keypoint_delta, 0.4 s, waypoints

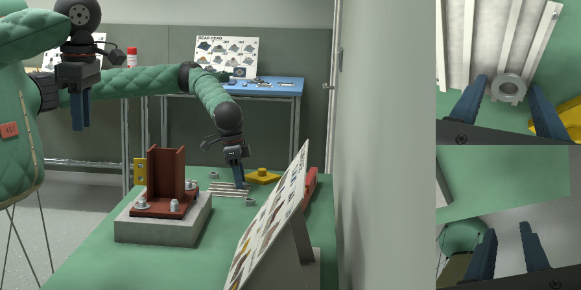R -262 266 1222, 0 100 0, -15 0 -99, 28. L 78 581 1850, 21 98 -3, 15 0 99, 51. Camera 602, 0 24 97, 100 -2 0

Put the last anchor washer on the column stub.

R500500500 L500500500499499496501499505
